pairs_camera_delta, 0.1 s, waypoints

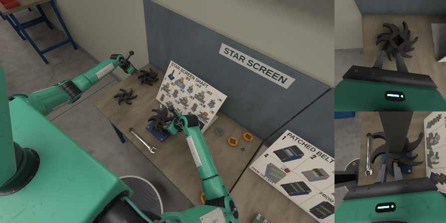R -3 82 939, -50 15 85, 57 -68 46, 20. L -221 -295 1231, 48 19 85, 55 70 -46, 34. Base. Camera 956, 2 -55 -83

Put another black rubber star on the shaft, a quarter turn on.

R: position x=-1 y=+12 z=+17 rotation rx=+0.1 ry=-0.3 rz=+0.4 grip=-20 | L: position x=+0 y=+0 z=-1 rotation rx=+0.3 ry=+0.3 rz=+0.0 | base forward=+0 left=+0 turn_left=+0.0
